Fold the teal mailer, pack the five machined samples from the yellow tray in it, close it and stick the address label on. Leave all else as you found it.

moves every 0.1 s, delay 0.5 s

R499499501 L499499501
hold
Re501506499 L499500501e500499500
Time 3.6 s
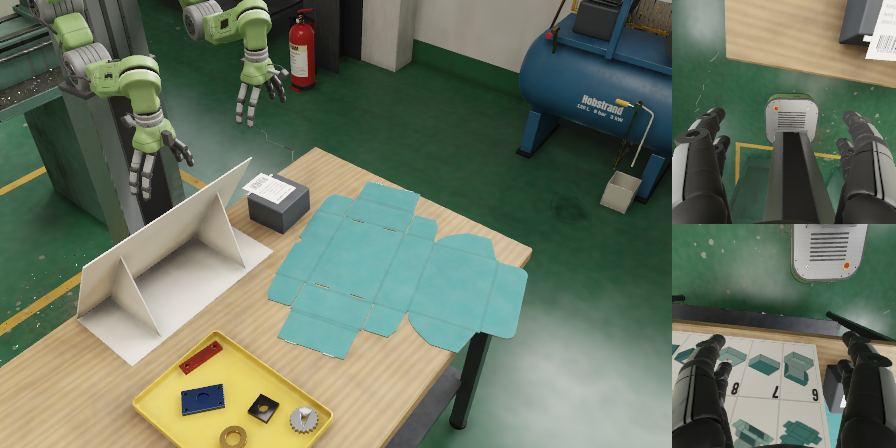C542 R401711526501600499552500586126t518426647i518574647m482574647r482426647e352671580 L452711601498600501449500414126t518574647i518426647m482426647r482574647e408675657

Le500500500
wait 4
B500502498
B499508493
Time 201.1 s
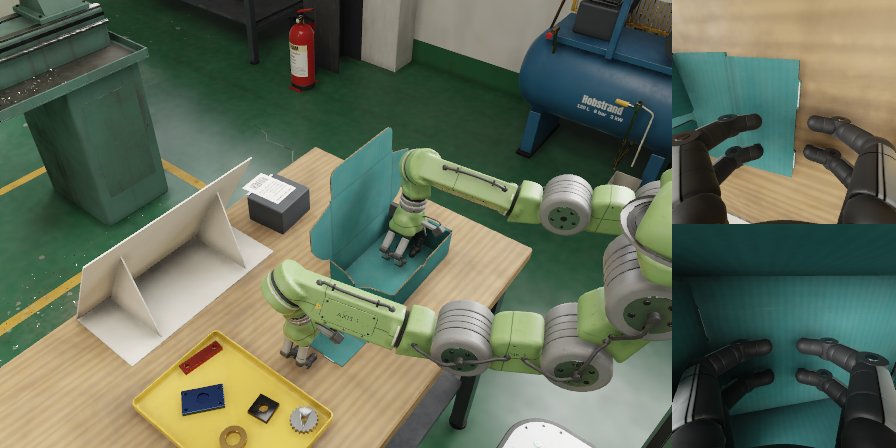C542 R541753499489599489439484422023t518481629i518520631m482520630r482481629e619694479 L494752438516596525441529425044t518530630i518470630m482470630r482530631e555697398

L501491501512500490500i500504499m500504499r500495498
Rt500497503r500497503 L501490501513500489500t500494499i500509497m500509497r500489496
Rr500497503 L501490501514500490500t500490497i500513495m500513495r500484494
Rt500497503r500497503 L502489502513500491500t500494499i500505498m500505498r500489497
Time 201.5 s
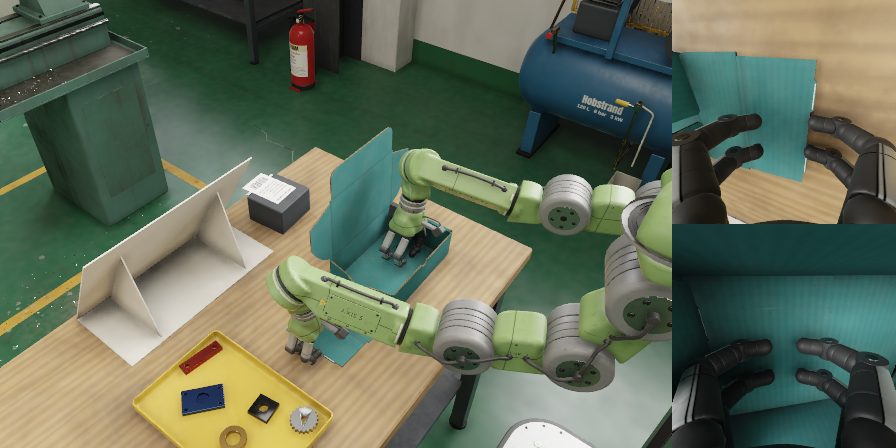C542 R541753499489599489439484422023t519481629i518520631m482520630r482482629e619694479 L495752441516595526441530425046t518532631i518470630m482470630r482531631e556698399

Rt500497504r500497503 L503490503513500491500t500499501i500498501m500498501r500496500
L504490503513500490500
L505488504516500488500t500502502i500496502m500496502
L505487505517500487500t500501501i500497501m500497501r500498500
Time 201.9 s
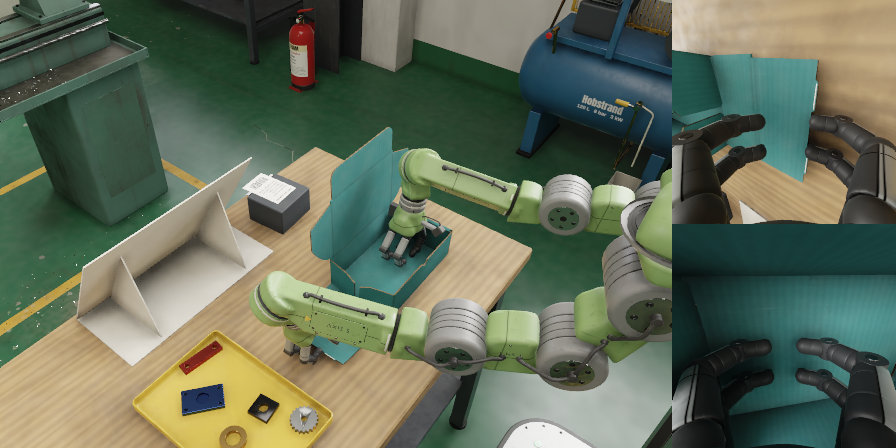C542 R541753499489599489439484422024t519480630i518520631m482520630r482480630e619694479 L495747440529586542447551432035t519530630i518478628m482478628r482529629e550693396

L505492506t500499500i500497501m500497501r500499500
L506499507502500498500i500497501m500497501
Rt499499503 L509501511495500504500t500500501i500497501m500497501r500500501
L513499516491501507500r500501502
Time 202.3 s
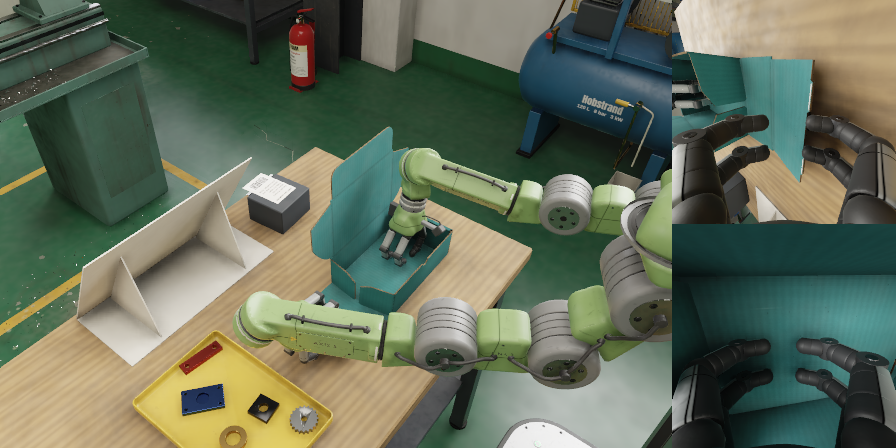C542 R541753499489599489439484422025t519480630i518520631m482520630r482480631e619694479 L496742441540572557456570444036t519529630i518476629m482476629r482528630e544688392

L515497518487501509500
L510493513486500510500t500501501i500498501m500498501r500502501
L506495507491500507500
L502498502t500501500i500498500m500498500
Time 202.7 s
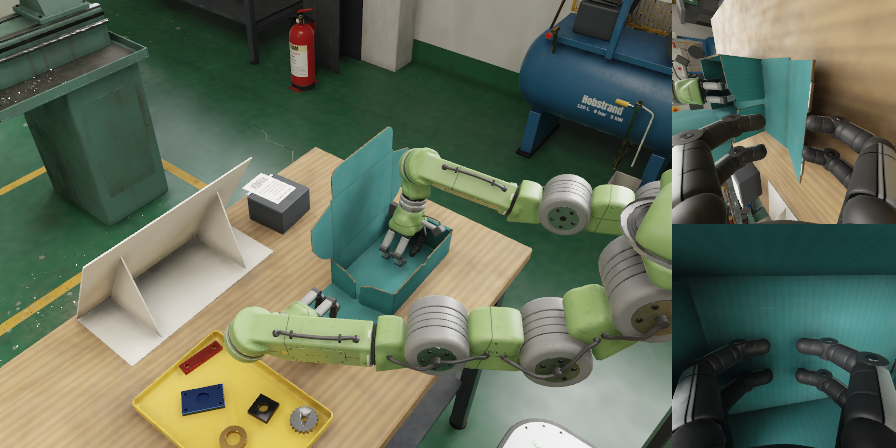C542 R541753499489599489439484422025t518479631i518520631m482520630r482479631e619694479 L496739442543567561459574448039t519528629i518473630m482473630r482527629e544686392

hold
Rt500496503
hold
hold
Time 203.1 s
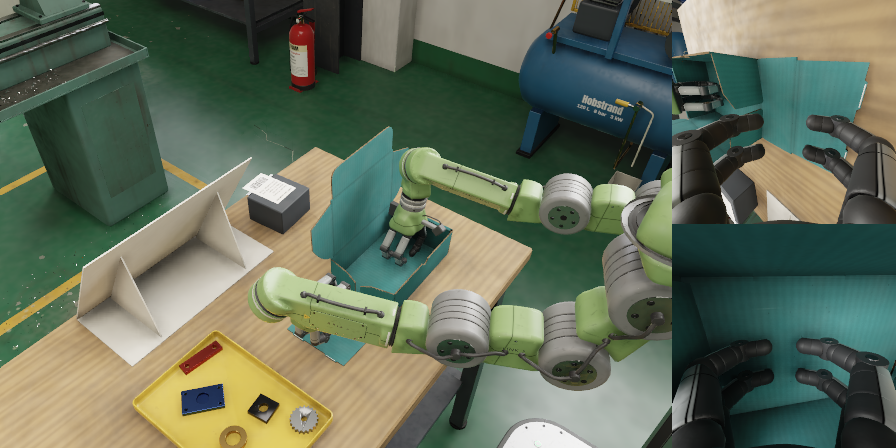C542 R541753499489599489439484422023t518481630i518520631m482520630r482481631e619694479 L501738448534581548450559436042t519530631i518471631m482471631r482529631e553689397

Rt501497504
L500499500
hold
hold
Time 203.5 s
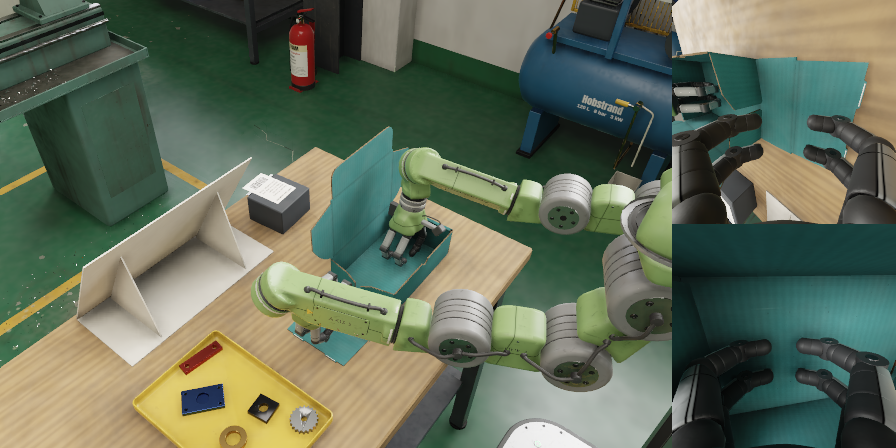C542 R541753499489599489439484422024t518480630i518520631m482520630r482480631e619694479 L501738447534581548450559437044t519530631i518470630m482470630r482530631e552689397

hold
R503509498 L491506488491500507500
R503510498 L483514478483499513500
L484526480481499515500
R503511497 L491535488483500514500
Rt500496503 L497529495488500509500
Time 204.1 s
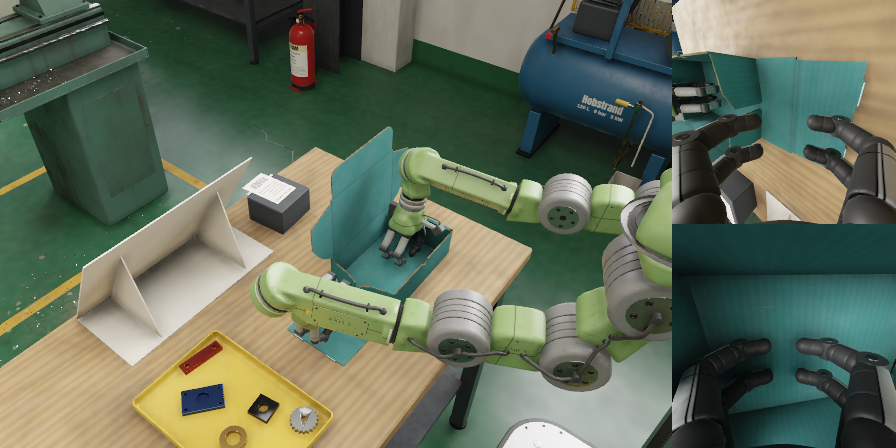C542 R541753499489599489439484422024t519480631i518520631m482520630r482480631e619693479 L501738447534581548450559437044t519530631i518470630m482470630r482530631e552689397

L500515500
L502505504
L505502506
L507502508501500500500
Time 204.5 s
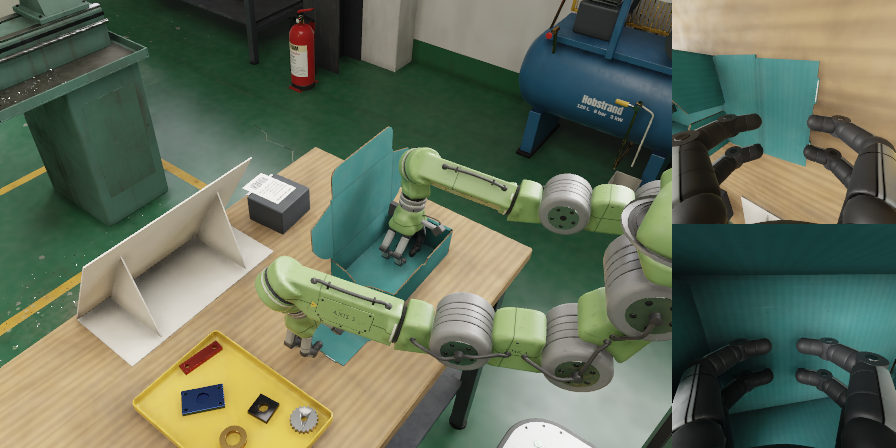C542 R541753499489599489439484422024t519481631i518520631m482520630r482480631e619694479 L495749440518594528442533426044t519530631i518470630m482470630r482530631e555694398

L507502509502500499500
Rt500496504
L503502504t500498500
Lt500496500
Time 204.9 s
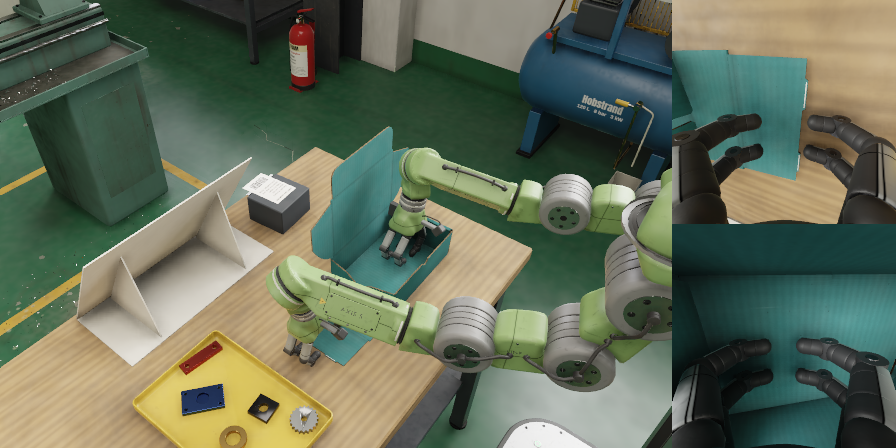C542 R541753499488599489439484422024t519480630i518520631m482520630r482480630e619694479 L495752440515596523441527424044t519531630i518470630m482470630r482530631e557697400

Rt499496504
Lt499495500r500497499
Rt499497504 L503501503502500498500
Rt500497504r500498502 L503499503t500494500
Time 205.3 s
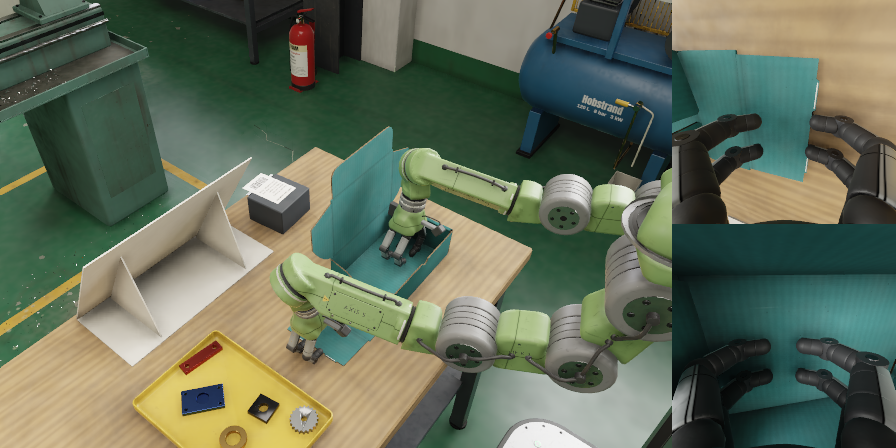C542 R541753499489599489439484422024t518480630i518520631m482520630r482479631e619694479 L496752442515596524441528424047t519533631i518470630m482470630r482532631e557697400

L503497504504500497500r500496499
L503495504505500497500t500493499
L504493504506500496500
L504493504506500496500t500492498r500495499
L504496504t500491498
Rr500498503 L504499504502500498500t500491497
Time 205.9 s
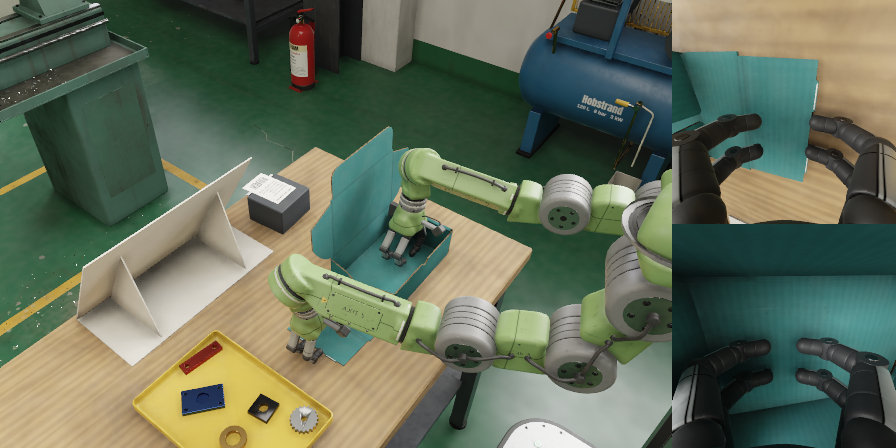C542 R541753499489599489439485422024t518480630i518520631m482520630r482480630e619694479 L496751442517595526442531425047t518533632i518470630m482470630r482532631e557696399

Lr500495499
Rr500499503 L504501505t501491497r500495499
Rt500497504 L504501505502500498500
L504497505508500494500r500495500
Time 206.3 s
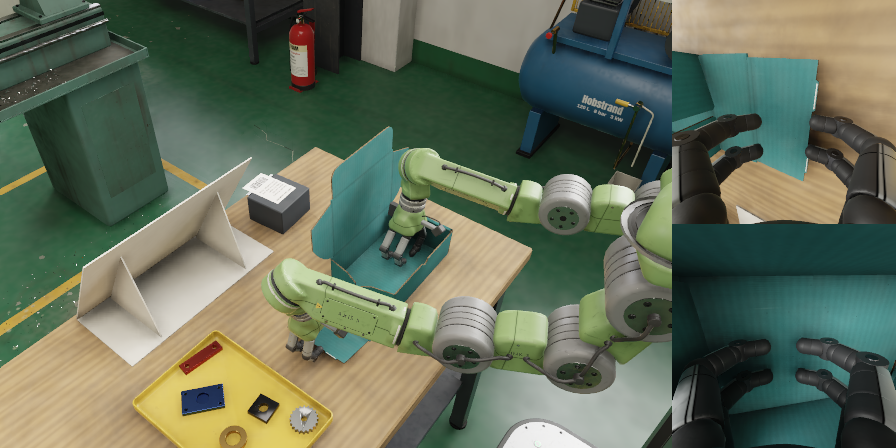C542 R541753499489599489439485422024t518480630i518520631m482520630r482480630e619694479 L496748441520593532443538427046t518532632i518470630m482470630r482531631e555694398

L503493505514500489500t500491498
Rt500498503 L502490504518499485500
L502489504520499484500
Re502504499 L504488505520500485500e478489490
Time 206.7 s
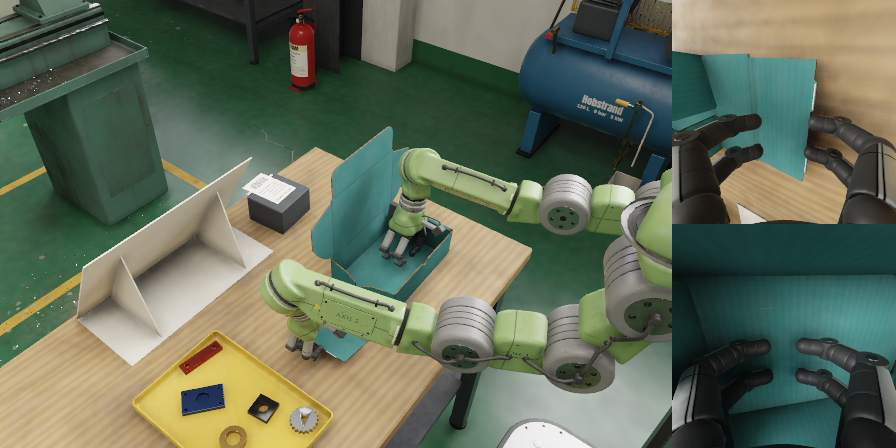C542 R541753499489599489439485422024t518480630i518520631m482520630r482480631e619694479 L496748441522592533443539428045t519531631i518470630m482470630r482530630e555694398

Rr500499502 L505488507518500486500t500495499r500499501
Rt501499503 L506492508511500491500t500501501r500499502
L507498510503500497500t499504502r500500503
L510501512497501502500t499505502r500501503
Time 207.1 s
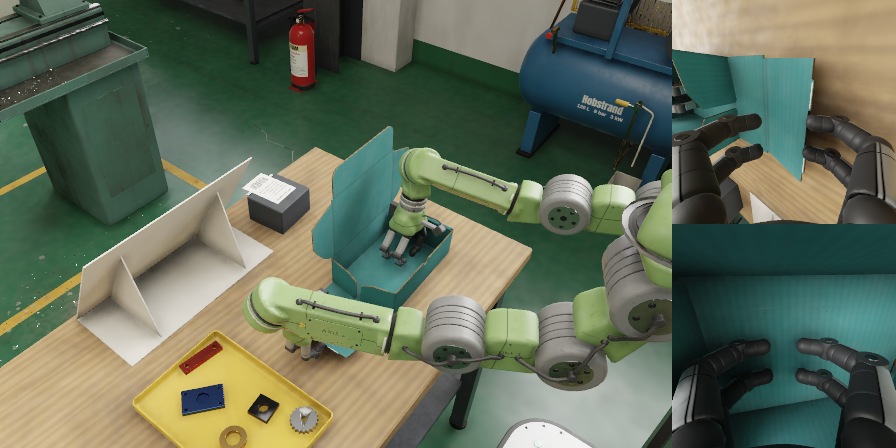C542 R541753499489599489439485422025t518479631i518520631m482520630r482480631e619694479 L496743441536578551452562438041t519527629i518470630m482470630r482527629e547689394

Rt500499503 L513501515494501504500t499506503r500501504
Rr500498502 L509500510495500504500t500504501r500501501
Rr500497502 Lr500501499
R502510497 Lr500501499
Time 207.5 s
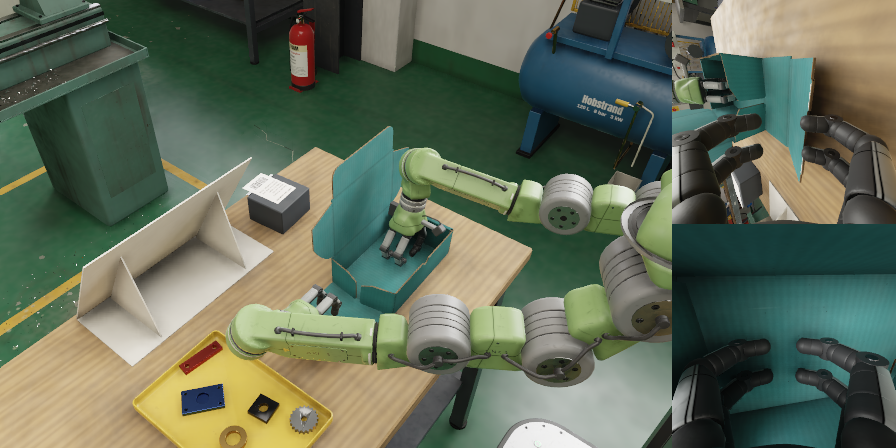C542 R541753499489599489439485422024t519480630i518520631m482520630r482480631e619693479 L497738442544565562460576449038t519524628i518470630m482470630r482528628e543686392

Rt500496503
Rr500496502
hold
L498501497495501504500
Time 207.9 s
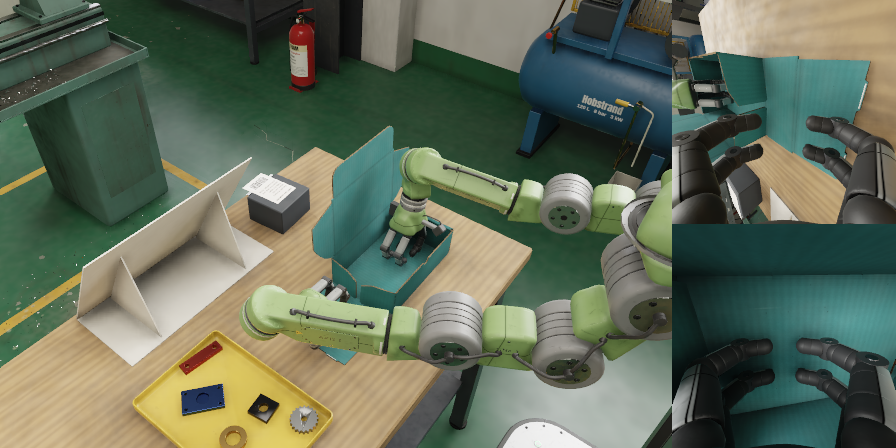C542 R541753499488599489439484422022t519482630i518520631m482520630r482482630e619694479 L500739447541571558456570444043t518530631i518470630m482470630r482529631e548688394

Rr500497503 L494504489486502511500
Rt499497504 L492507484480505517500
Rr500496503 L493511483480511519500
L496518485483517517500
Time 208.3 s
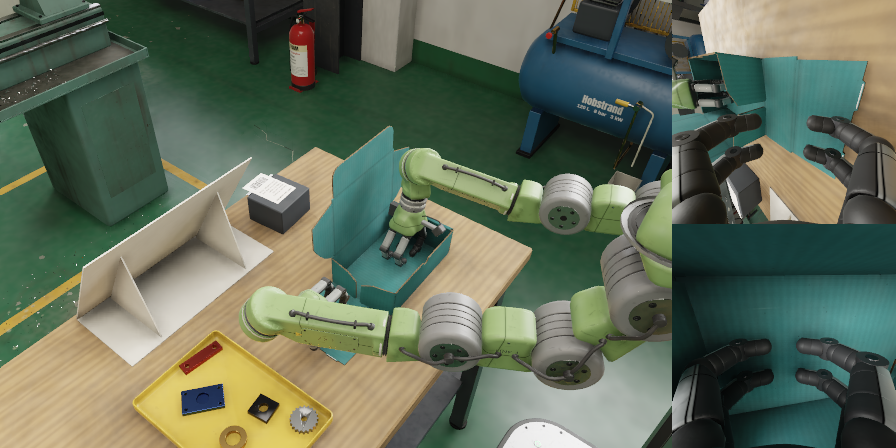C542 R541753499489599489439484422024t519481630i518520631m482520630r482480630e619694479 L500739446541571558457571444044t518530631i518470630m482470630r482530631e548688394

L499527487486523513500
Rt500496504 L500526492491521508500
Rr500496504 L500516497
L502506502499503502500
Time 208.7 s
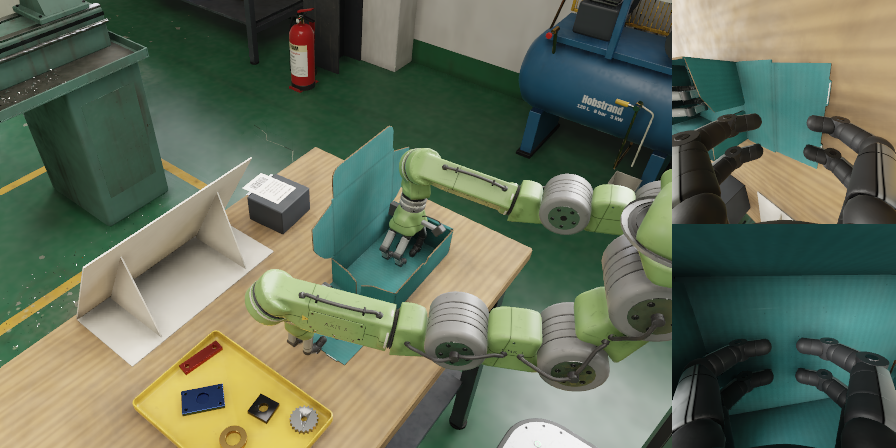C542 R541753499489599489439484422024t518481630i518520631m482520630r482480630e619694479 L497743440528588537440547435044t518530631i518470630m482470630r482530631e552690397

L505503505
L507503508
L507502509500500499500
L505501508501500500500t501500500
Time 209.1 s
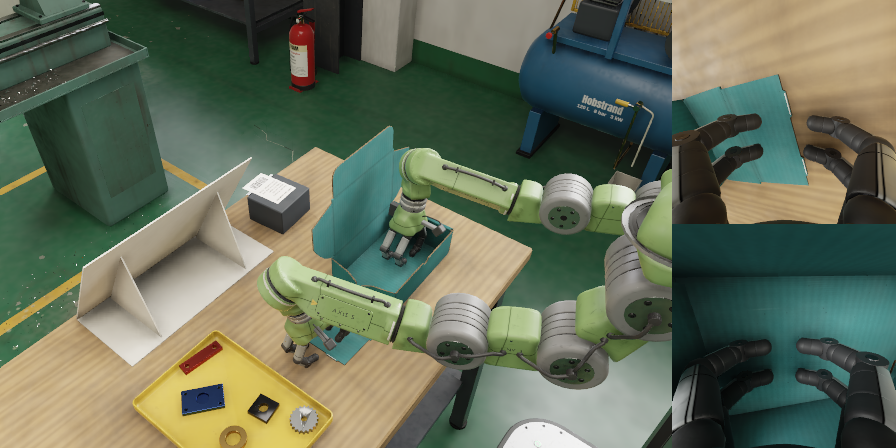C542 R541753499489599489439484422024t518480630i518520631m482520630r482480630e619693479 L497752436524595519420530448043t518529630i518470630m482470630r482530631e553695400

L503499505504500502500
L502498503508500506500
L503497502512501509500r500495499
L503496502514500512500r500494498
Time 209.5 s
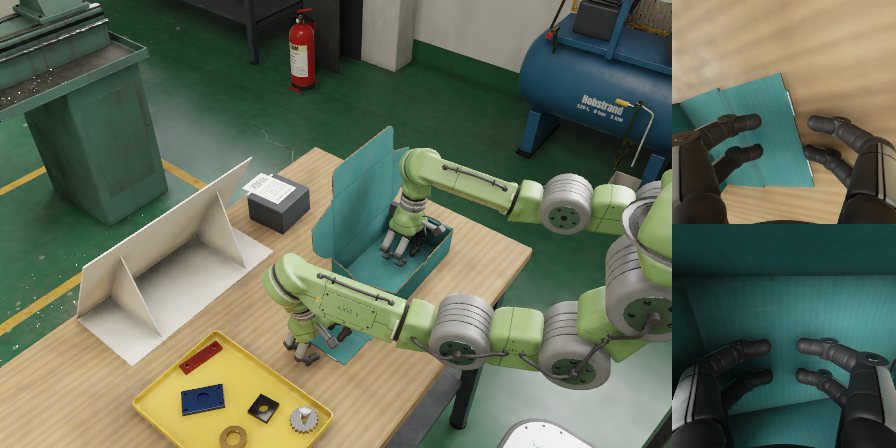C542 R541753499489599489439484422024t518480630i518520631m482520630r482480630e619693479 L498752438522596518419528448044t518530630i518470630m482470630r482531631e555696401

L503495503515499513500t499500500r500493498
L503496504516497514500r500492498
L503496505517495514500r500491498
Rr500497504 L503497504514496511500r500491498
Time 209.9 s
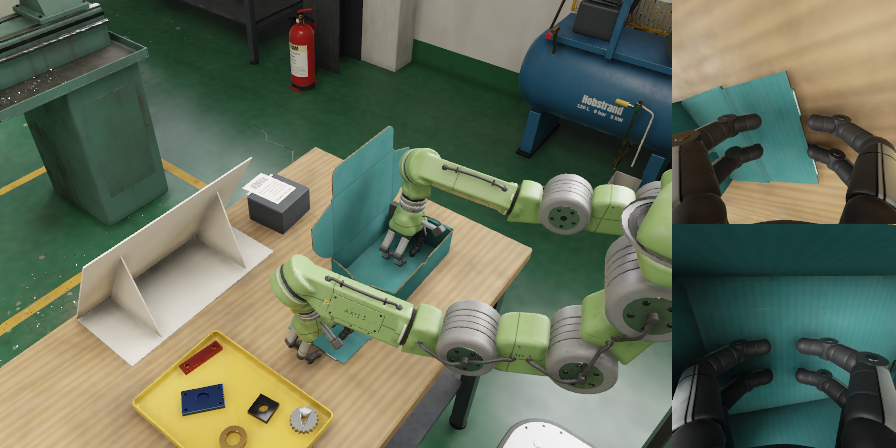C542 R541753499489599489439484422024t518480630i518520631m482520630r482480630e619693479 L498751439514595527417526450044t519530630i518470630m482470630r482534632e560700398

Rt501497504 L502498503508498505500r500491498
L502500503r500490498
hold
hold
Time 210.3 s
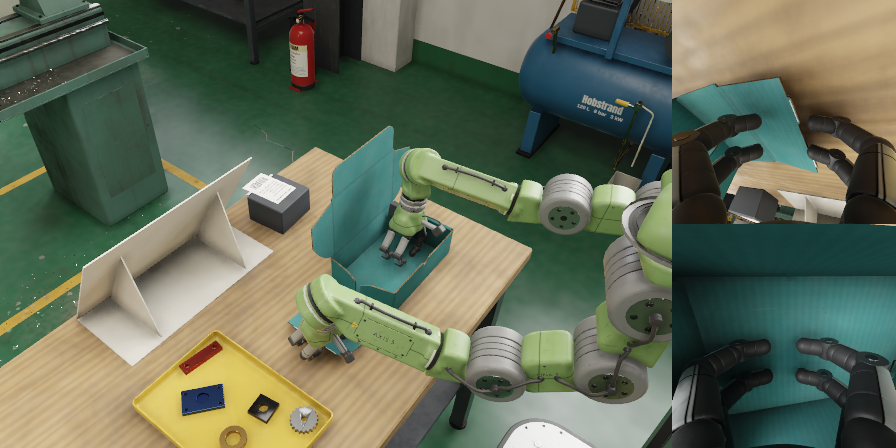C542 R541753499489599489439484422024t518480630i518520631m482520630r482480630e619693479 L498749440494588546415520451044t518530630i518470630m482470630r482533631e573710391

Rt500497503 Lr500491498
L502500504501495499500r500490498
L502499507502486498500
L502498509504478496500
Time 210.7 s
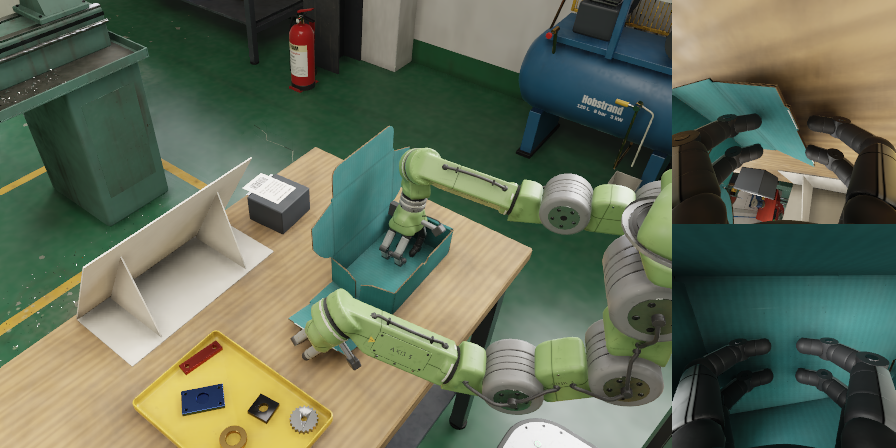C542 R541753499488599489439484422024t519480630i518520631m482520630r482480631e619693479 L498749440489585552415519451044t518530630i518470630m482470630r482532630e576712390

Rr500497503 L502499510505475495500
L500499510506475496500
L499499510506475497500
L498499510507475497500
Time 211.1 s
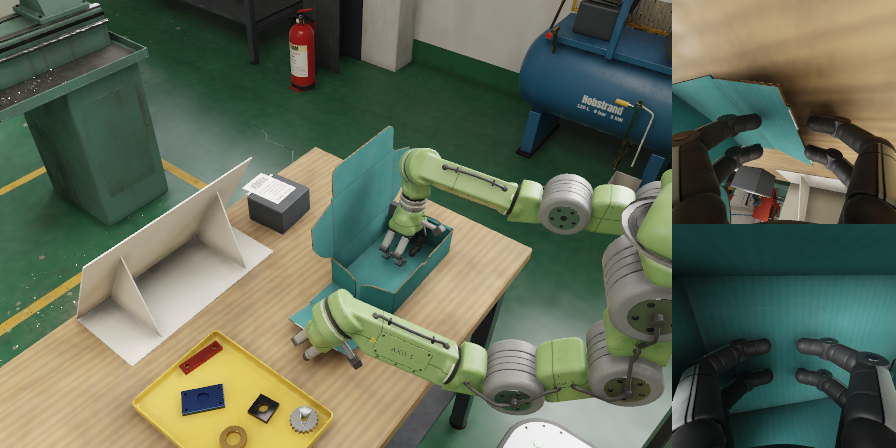C542 R541753499488599489439484422024t519480630i518520631m482520630r482480631e619693479 L498748441485584552420521444044t518530630i518470630m482470630r482530630e578712390

Rt499498503 L498499510507475498500
L497498509505477495500r500494499
L495498506503479488500
L493497504502481483500r500495500
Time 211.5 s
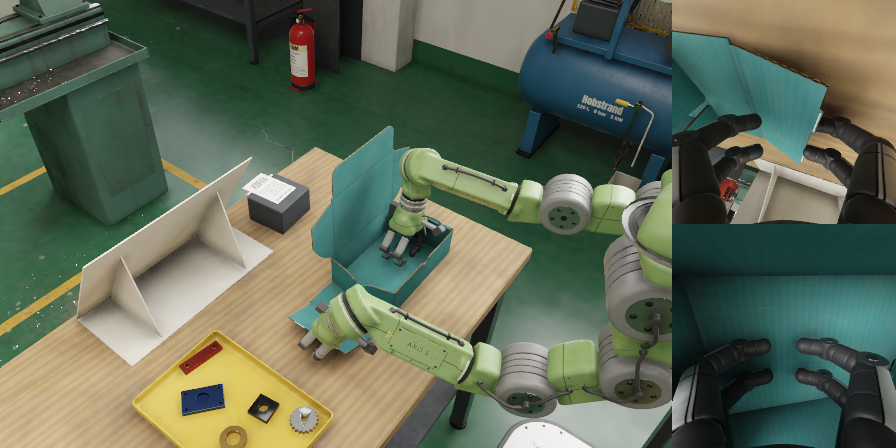C542 R541753499488599489439484422024t519480630i518520631m482520630r482480631e619693479 L496747444471582550446529421044t518530630i518470630m482470630r482528630e584714389

L493497503500481481500r500496500
Rt500497502 L495497502498487480500r500498500
Rr500496503 L499497502497497480500t501498500
L501496502497505480500r500502501
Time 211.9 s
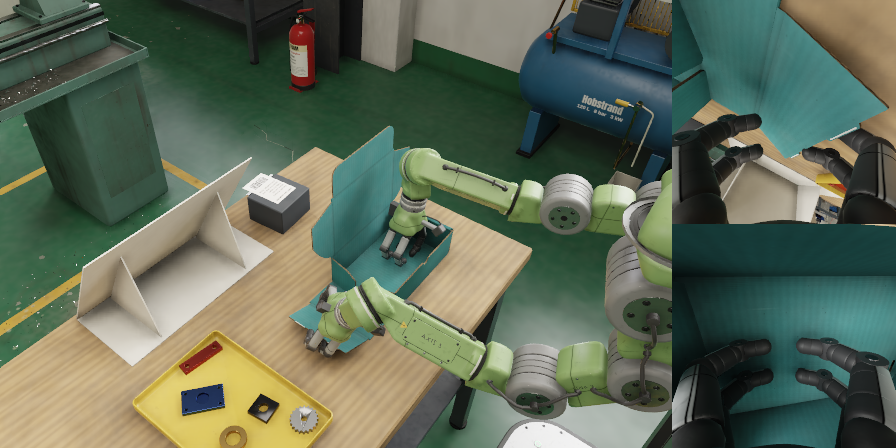C542 R541753499488599489439484422024t518480630i518520631m482520630r482480631e619693479 L494746446462581545473537411044t518530630i518470630m482470630r482528630e587715390

L502496501497508480500r500505501
L503496500498512484500
Rt500496503r500495503 L506497500500517491500t500499500r500504500
L508497500502520496500r500502500
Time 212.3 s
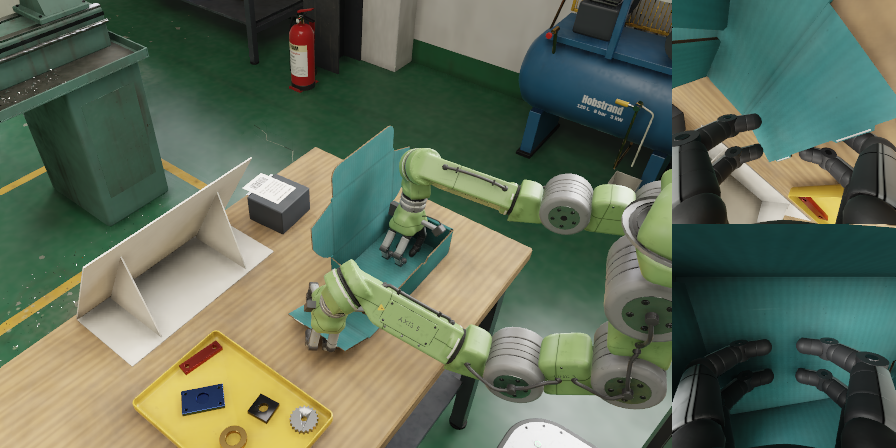C542 R541753499488599489439484422023t518481630i518520631m482520630r482481630e619694479 L491746446479590537503539408045t518531631i518470630m482470630r482524630e574707395

L509497501503521498500
Rr500495504 L508496501504521499500
Rt501497504 L508496501505521499500t499500499
L508496501505520499500
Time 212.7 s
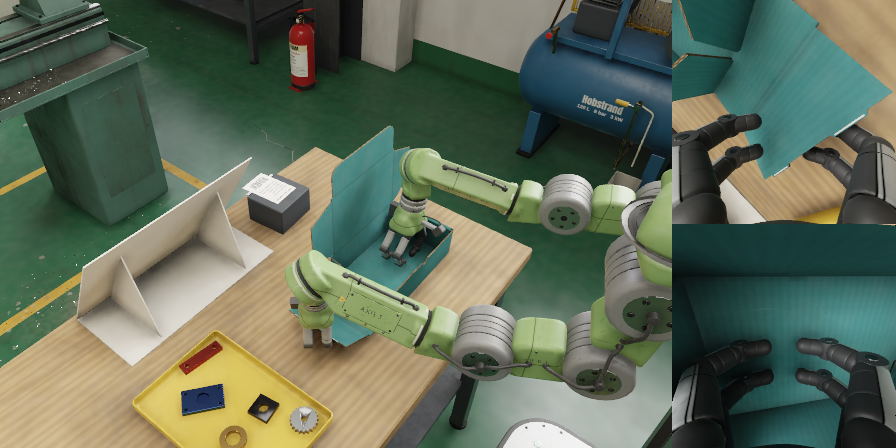C542 R541753499488599489439484422024t518481630i518520631m482520630r482481630e619694479 L494745447505593536495537407044t519530631i518470630m482470630r482529630e562698397

L507495503505517500500
L507494503506514500500
L507492503507513500500
L506494502505510500500
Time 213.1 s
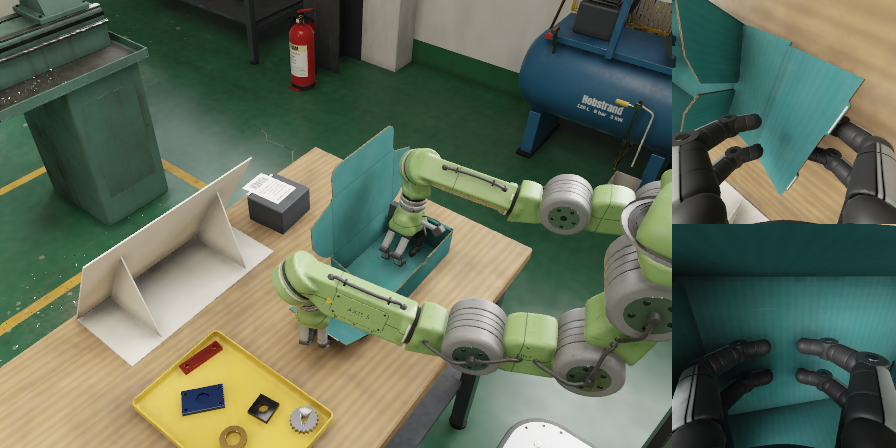C542 R541753499488599489439484422024t518480630i518520631m482520630r482480630e619694479 L498743447518591538468542415044t519530631i518470630m482470630r482530630e558695398

L504497502502505500500
Rt500497504
Rr500496504 L501499501500500500500t500498500
Lt501498500
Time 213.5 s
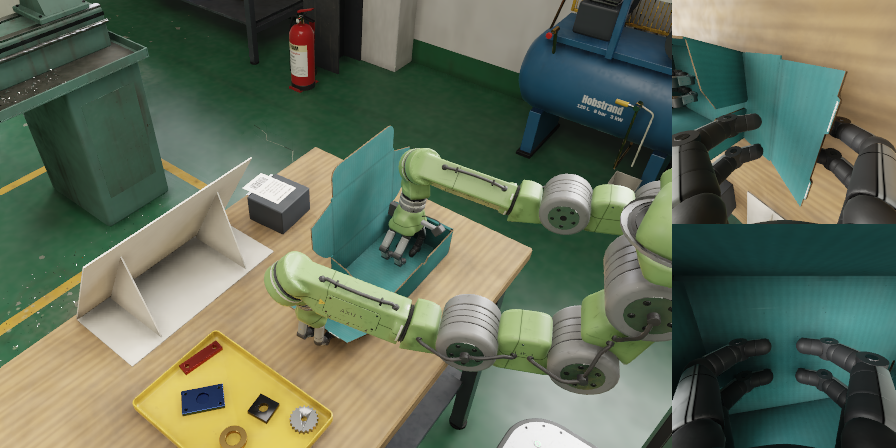C542 R541753499488599489439484422024t519480630i518520631m482520630r482480630e619694479 L501741447526587541451549428044t518531630i518470630m482470630r482530630e556693398

R503509498 L502491506500501500500
R503506498t499496503 L505475516
R503505499 L511463523499502501500t500499500
L519460527
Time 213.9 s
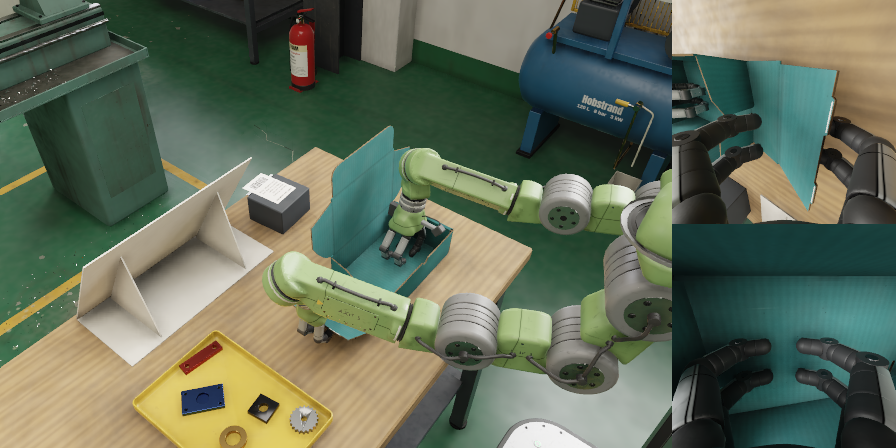C542 R541753499488599489439484422024t519480630i518520631m482520630r482480630e619694479 L502740448528587541447550431044t518530630i518470630m482470630r482530630e556692398

L526464530498500501500
L529469533498500501500
Rt500497502 L530478536498500501500
L531487539497500502500
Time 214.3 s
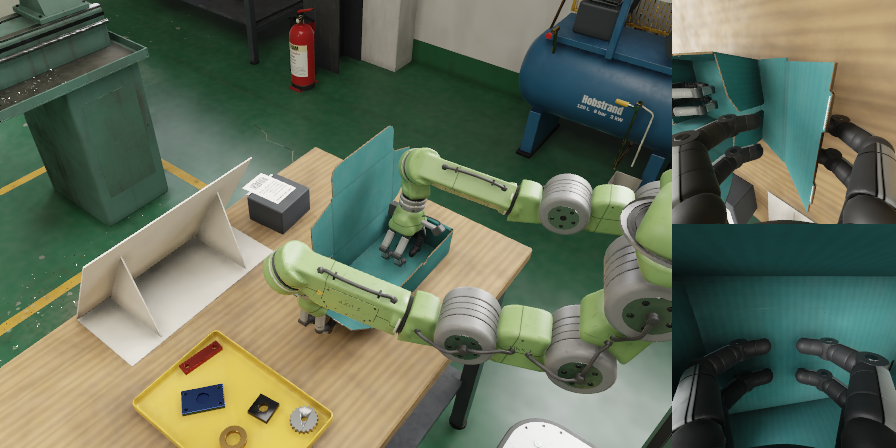C542 R541753499489599489439484422024t518480631i518520631m482520630r482480631e619693479 L504732453528587541446550432044t519530631i518470630m482470630r482530630e557688400

L531497539496500502500t499500500
L529503537496501503500
Rt501498502r500496502 L524508530497500502500
L517511521498500502500
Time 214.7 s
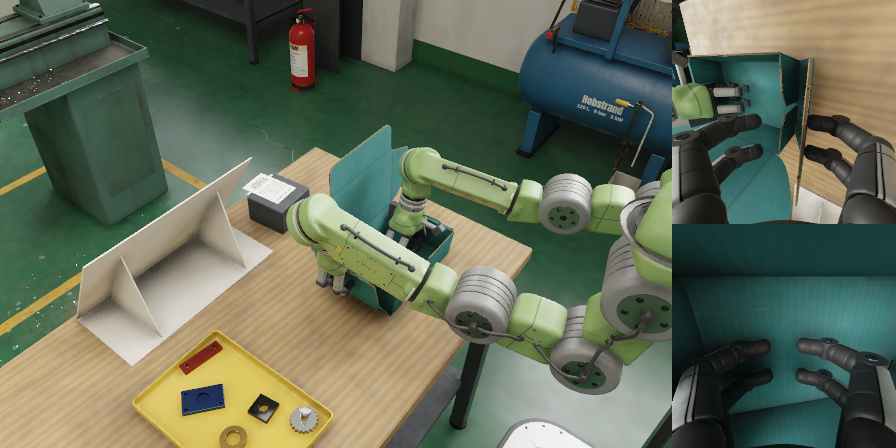C542 R541753499488599488439484422024t518480631i518520631m482520630r482480631e619693479 L514719466526588539445547431044t519530631i518470630m482470630r482530631e563682406

L512513514
L509515510499500501500
Rr500497502 L506513507499500501500
Rt500498501 L503507504499500501500
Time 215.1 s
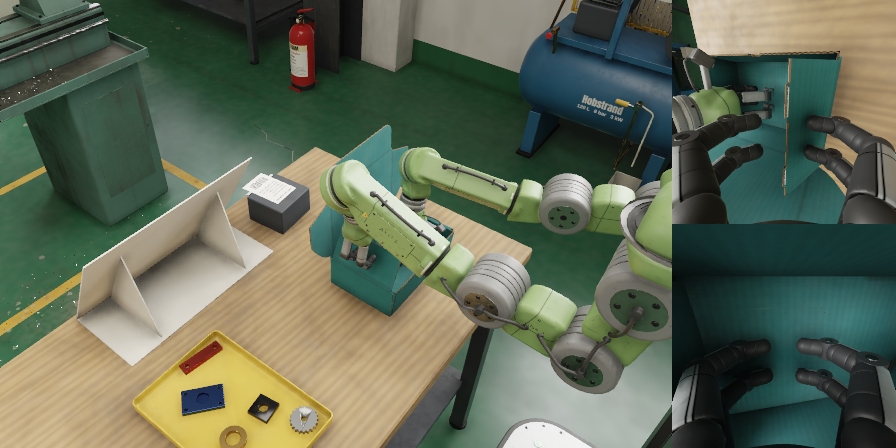C542 R541753499488599488439484422024t518480631i518520631m482520630r482480631e619693479 L525720480523591533443540428045t518531631i518470630m482470630r482530630e568683413

hold
Lt501499500
hold
Rr500496502 L495492492502500499500t501504504i500495505m500495505r500506506
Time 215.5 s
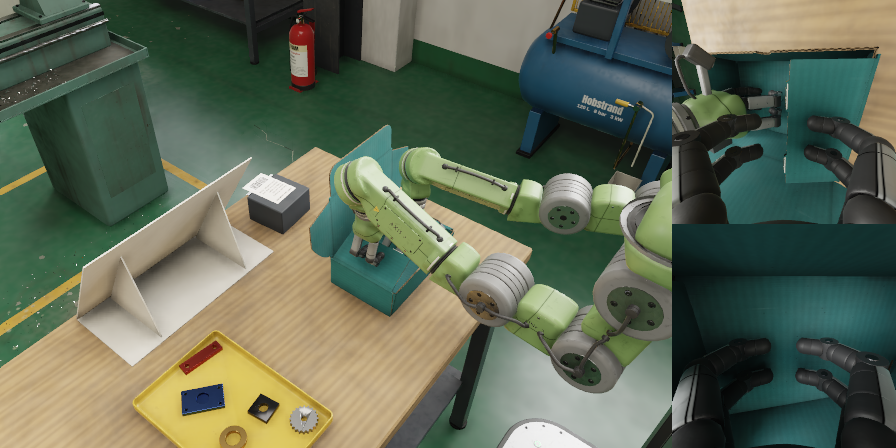C542 R541753499488599488439484422024t519480631i518520631m482520630r482480631e619693479 L529725485522592531442538428044t518530631i518470630m482470630r482530630e570686415

L484478479505500496500t501510511i500490511m500490511r500512513
L473475467507500494500t500511510r500513513
Rt499497502 L465486459509500493500r500510509
L462500454509500493500t499504501r500501501
L461507451508500493500r500497498
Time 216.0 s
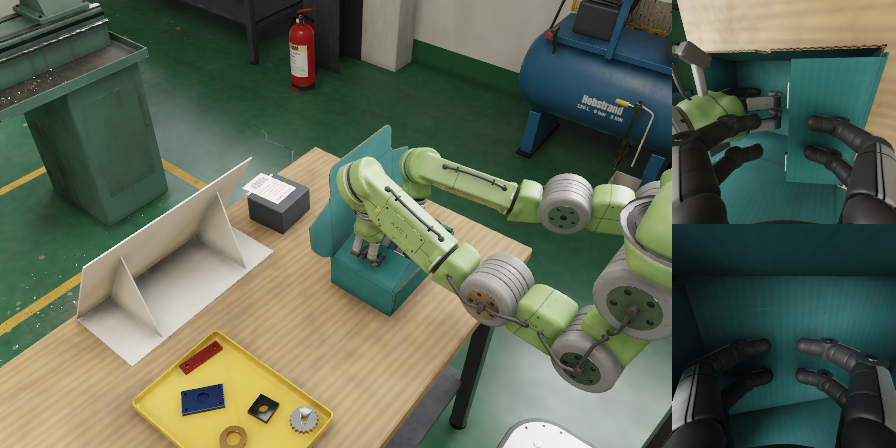C542 R541753499488599488439484422024t519480630i518520631m482520630r482480631e619693479 L529726485521593531442538428043t519529631i518470631m482470631r482530630e570686414

L462509451508500494500t500499497r500496497
L464510451507500494500t500499499
L466510452507500495500t500499501r500499499
L468511454507500495500
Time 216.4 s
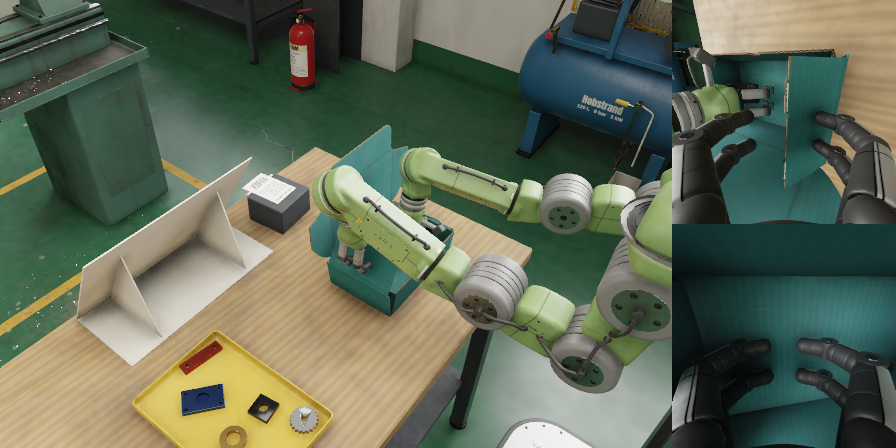C542 R541753499488599488439484422024t518480630i518520631m482520630r482480630e619694479 L517718471529587541446550432065t519541642i518460641m482460641r482545644e562681406

L475522464507500495500
Rt500498502 L485540480506500495500
Re500501501 L495542494504499497500e488525495
Rr500497503e500500501 L500524500e497519499
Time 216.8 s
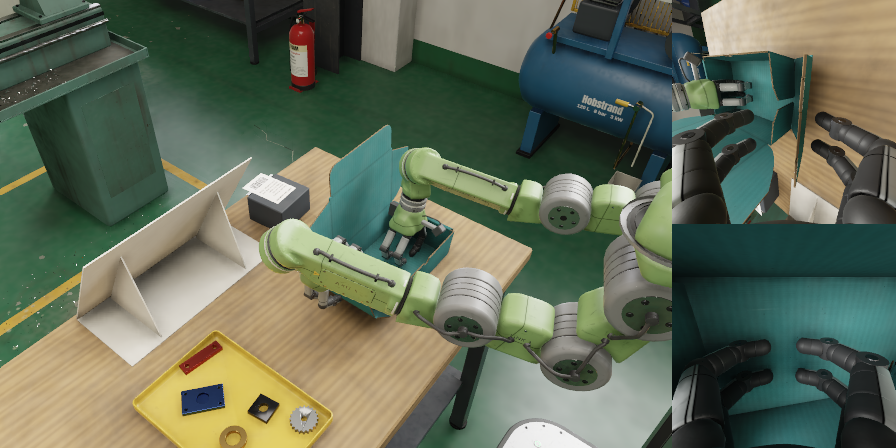C542 R541753499488599488439484422024t518480630i518520631m482520630r482480630e620693479 L502722451537578550451562439065t518541640i518460641m482460641r482540642e550678397

Rt501498502 L502506501500499501500
hold
hold
hold
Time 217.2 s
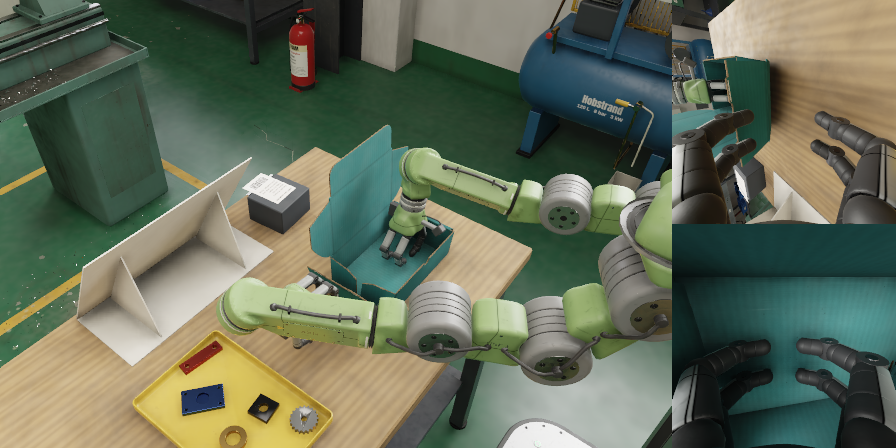C542 R541753499488599488439484422024t518480630i518520631m482520630r482480630e620693479 L493733438543569557456572446064t518540642i518460641m482460641r482540641e540682391

L508496508
L515493516500500499500
L519491521501499499500
L519491522
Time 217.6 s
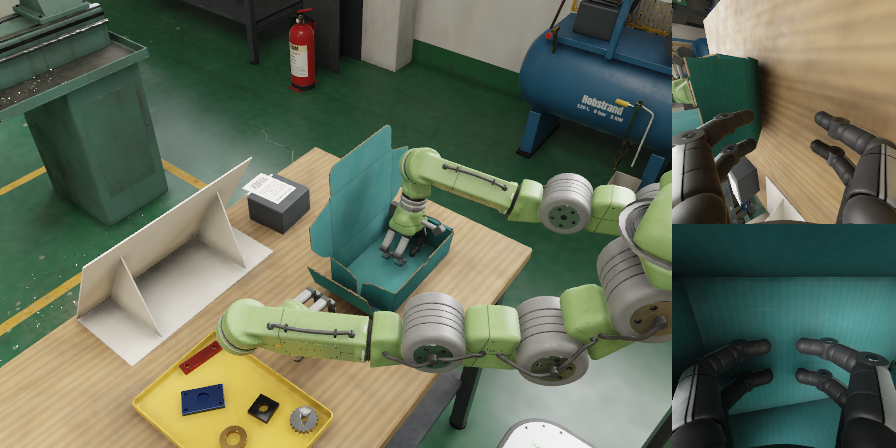C542 R541753499488599488439484422024t519480630i518520631m482520630r482480631e620693479 L493736438543569558457572446064t518540642i518460641m482460641r482540641e541684391

L520490523500500500500
Rt500498502 L520488526499500501500
L522487529498500502500
Rt499499502 L525489531497500503500
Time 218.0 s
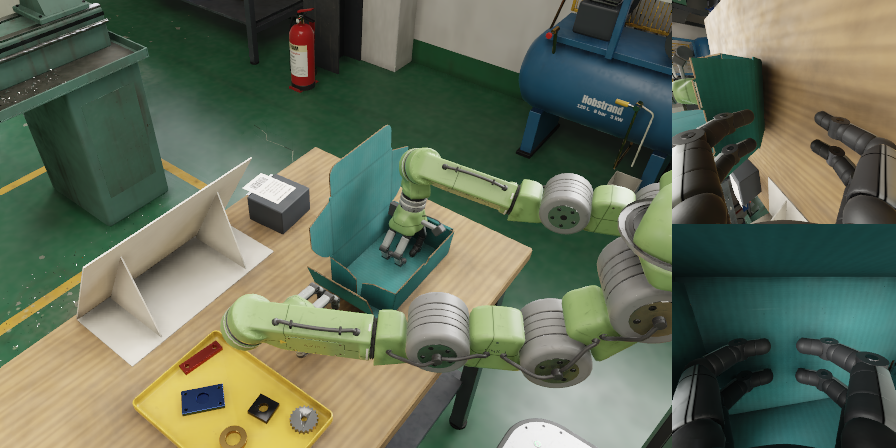C542 R541753499488599488439484422024t519480630i518520631m482520630r482480631e620693479 L496735442543569559457572446064t518540642i518460641m482460641r482540641e545685393

L527493531497500505500
L528498530498499507500
L526501527498497509500
Rt500498502 L522504524497497511500
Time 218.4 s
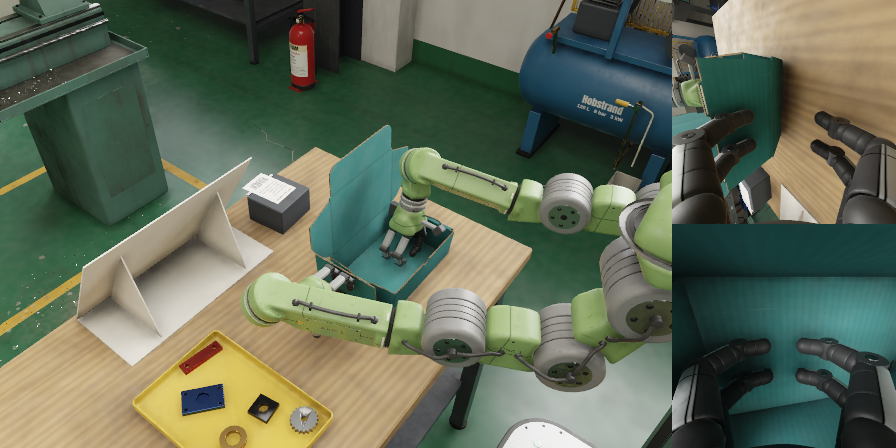C542 R541753499488599488439484422024t519480630i518520631m482520630r482480631e620693479 L503731451541569559457572445064t518540642i518460641m482460641r482540641e550686396

L516510519497497512500
L511515513496497514500
L508514508493497515500
L507510506490497515500i500498501
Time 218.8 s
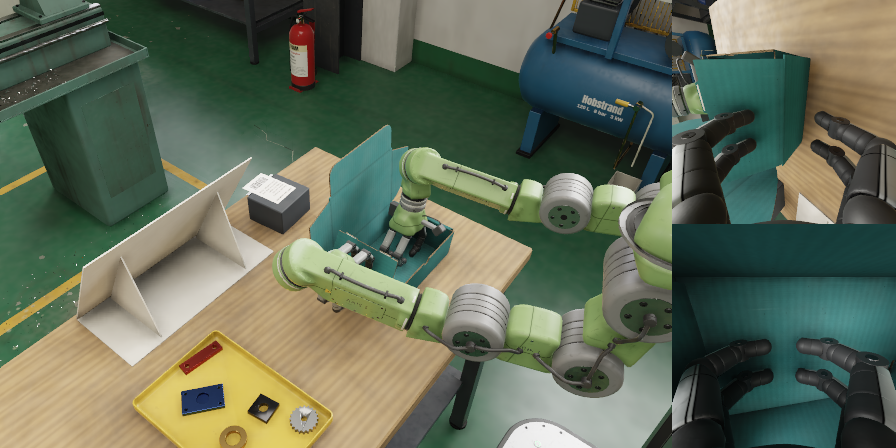C542 R541753499488599488439484422024t518481630i518520631m482520630r482480631e619693479 L514729465534575556452565441064t518540642i518460641m482460641r482540641e564691400

L507507504488497513500
L507507502489498512500
Rr500496502 L505504501490498510500
L504502501491498509500
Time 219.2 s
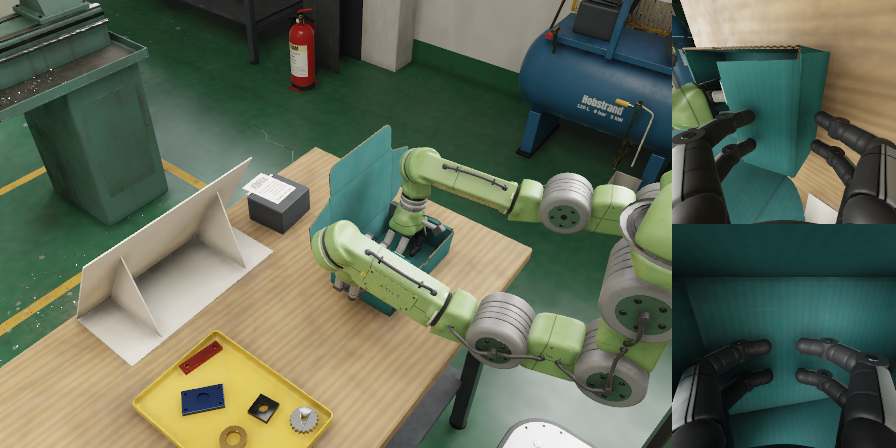C542 R541753499488599488439484422024t518481631i518520631m482520630r482480631e619693479 L519733471517583553444552436063t518540642i518461641m482460641r482540641e574698401

L502499501491498509500i500501500
Rt501497501 L501500499491499509500
L501505495491499508500
L501510492492499506500i500502500
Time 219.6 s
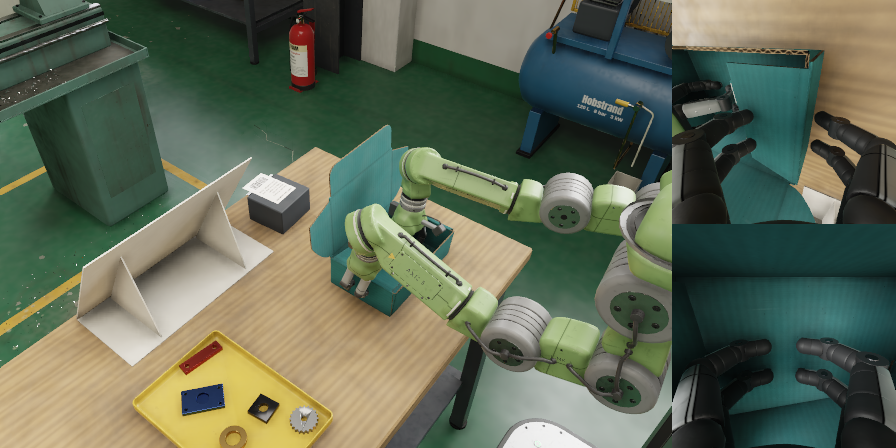C542 R541753499488599488439484422024t518481630i518520631m482520630r482480631e619693479 L522737472500592540439531427065t518540642i518459642m482460641r482540641e580700403

L502510493495499503500i500503500
Rt500498502 L501505497i500504500
L500501499499500501500i500504499
Rr500496503 L500500500i500505499
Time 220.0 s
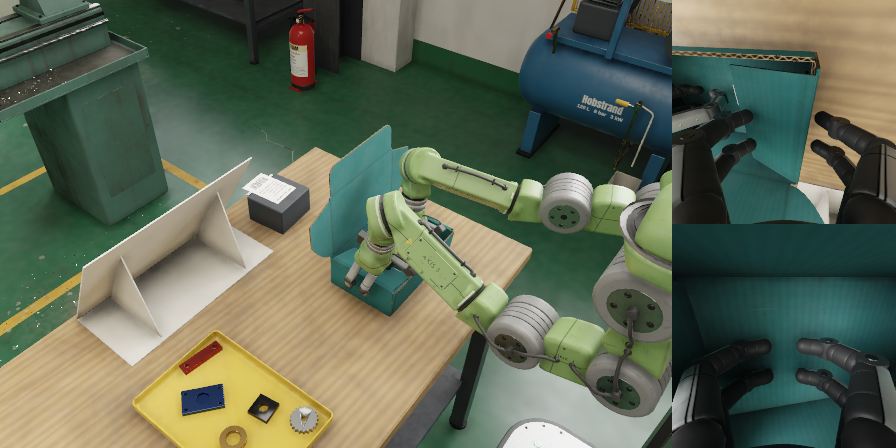C542 R541753499488599488439484422024t519480630i518520631m482520630r482480630e619693479 L522737472488595528438514423066t518540642i518458642m482460641r482540641e583701404

hold
L501501500t500498497i500504500m500503496r500497496
L504507498t500495493i500502500m500505493r500495493
L506513497501501499500m500505493r500495493
